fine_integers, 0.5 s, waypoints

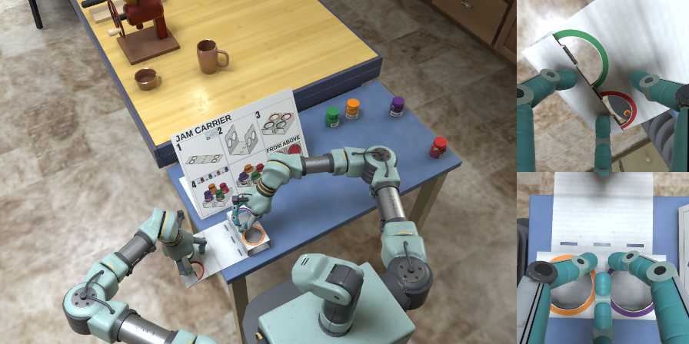R 486 7 884, -1 55 -84, 88 -39 -27, 13, tips 0 -15 147, 13 7 147, -12 7 146. L 482 188 837, 1 -19 -98, 1 -98 19, 61, tips 0 39 146, 33 -19 146, -34 -19 147. Base. Camera -232 274 2143, 55 -25 -79, -45 -89 -3
48562,675,88362,-22373,-13444,-3861,1348,0,-1513,14696,1320,740,14662,-1209,698,14563,48220,18775,83675,29485,93,65,6127,0,3879,14642,3325,-1920,14622,-3356,-1932,14665,0,0,0

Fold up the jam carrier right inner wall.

48623,481,87191,-22449,-13382,-3741,4357,0,-1528,14700,1354,746,14676,-4785,3370,15171,48356,21765,86559,29014,107,-4,6125,0,3908,14685,3347,-1901,14618,-3456,-1732,14565,-2,6,4
